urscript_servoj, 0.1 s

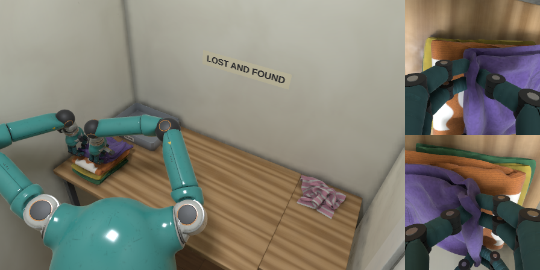R joints 148 20 -93 80 100 -71 -66, 502 178 907, 31 11 -94, -87 42 -24, 1, tips 0 -8 142, 12 10 145, -12 10 145. L joints 146 87 -107 111 -82 72 26, 547 278 908, 28 0 -96, 87 -43 25, 3, tips 0 10 144, 12 -10 145, -12 -10 145. Torso joints 330. Base. Camera -528 -243 1885, 78 -2 -63, 0 -100 4
servoj([2.5759, 0.3575, -1.6218, 1.3887, 1.7477, -1.2467, -1.1498]) # right
rq_move(252) # right
set_thumb([0.000, -0.008, 0.142]) # right
set_index([0.012, 0.010, 0.145]) # right
set_middle([-0.012, 0.010, 0.145]) # right
servoj([2.5486, 1.5251, -1.8722, 1.9387, -1.4296, 1.2649, 0.4487]) # left
rq_move(248) # left
set_thumb([0.000, 0.010, 0.144]) # left
set_index([0.012, -0.010, 0.145]) # left
set_middle([-0.012, -0.010, 0.145]) # left
set_torso([0.330])
set_base([0.000, 0.000, 0.0000])

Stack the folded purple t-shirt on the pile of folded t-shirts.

servoj([2.5765, 0.3600, -1.6196, 1.3855, 1.7487, -1.2503, -1.1555]) # right
rq_move(255) # right
set_thumb([0.000, 0.014, 0.129]) # right
set_index([0.012, -0.009, 0.136]) # right
set_middle([-0.012, -0.007, 0.136]) # right
servoj([2.5512, 1.5106, -1.8707, 1.9224, -1.4194, 1.2806, 0.4517]) # left
rq_move(255) # left
set_thumb([0.000, -0.015, 0.128]) # left
set_index([0.012, 0.011, 0.135]) # left
set_middle([-0.012, 0.011, 0.135]) # left
